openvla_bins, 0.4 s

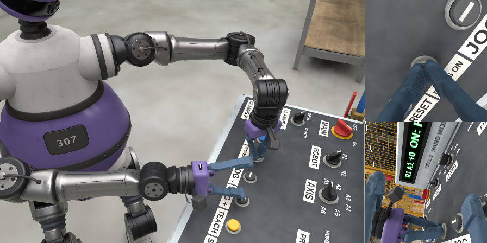R 143 134 746, 100 -2 6, -3 76 65, 100. L 212 90 901, 1 76 65, -93 25 -27, 0. Camera 1602, 0 -75 -66

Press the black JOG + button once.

127 136 135 128 128 128 255 128 128 128 128 128 128 0
